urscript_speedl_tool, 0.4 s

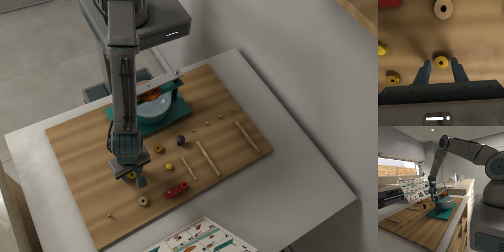R -82 919 340, 0 100 1, -83 1 -55, 41. Base. Camera 954, 9 87 49, 99 -11 0

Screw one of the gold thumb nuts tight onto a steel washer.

speedl(in_tool([0.000, 0.000, 0.017, 0.00, 0.00, 0.00]), a=5)
rq_move(159)
set_base([0.000, 0.000, 0.000])
